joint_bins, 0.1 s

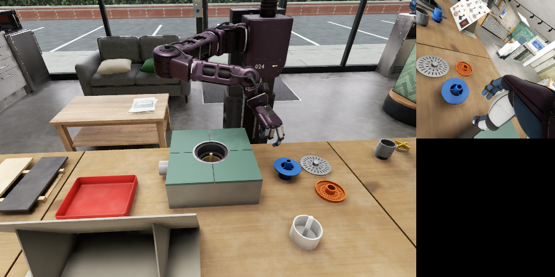R joints 85 51 -96 126 53 -57 52, 450 -74 150, 0 0 -100, 82 57 1, 43, tips 12 12 104, 20 67 105, 5 67 105, -9 34 56, -18 33 50. Torso joints 730. Base. Camera 1027 -313 567, -82 6 -57, 8 100 -1

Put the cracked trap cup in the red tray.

134 140 125 131 134 128 125 117 129 133 128 128 126 128 127 126 128 128 128 128 128 128 128 125 128 128 128
